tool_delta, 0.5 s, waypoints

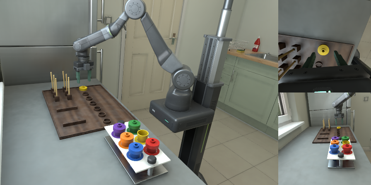R -299 455 1203, 0 100 0, 72 0 69, 62. Base. Camera 523, 4 39 92, 100 -9 0

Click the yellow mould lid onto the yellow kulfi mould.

R499494548 B500500500
